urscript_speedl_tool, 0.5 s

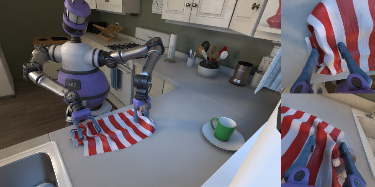R -200 534 547, 57 44 -69, -77 0 -63, 69. L 40 533 682, 5 100 -7, -80 0 -60, 58. Camera 1471, 3 49 87, 100 -7 0

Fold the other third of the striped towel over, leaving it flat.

speedl(in_tool([0.008, 0.010, -0.006, 0.00, -0.01, 0.00]), a=5) # right
rq_move(203) # right
speedl(in_tool([0.001, -0.002, -0.006, 0.00, 0.00, 0.00]), a=5) # left
rq_move(200) # left
